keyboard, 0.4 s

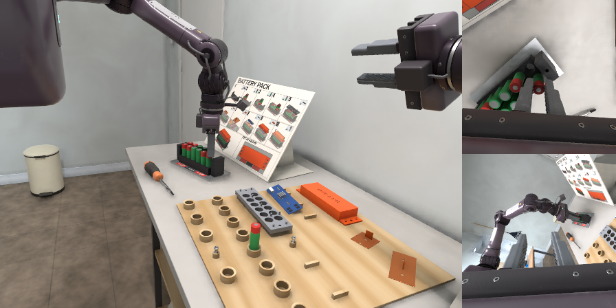R 207 21 491, -50 9 86, 41 90 15, 36. L -46 310 877, 0 100 0, 0 0 -100, 17. Base. Camera 389, 2 34 94, 100 -5 0

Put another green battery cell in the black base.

L> a1 f3 z15
